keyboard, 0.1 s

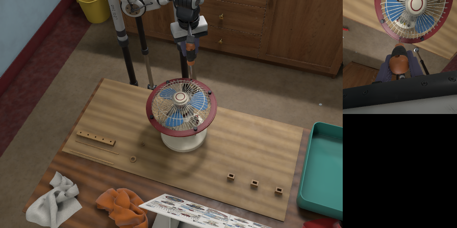R -13 923 883, -1 100 -1, -96 -1 -26, 31. Base. Camera 1297, -7 83 56, 100 8 0

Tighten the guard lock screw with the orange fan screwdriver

> f1 e10 x31
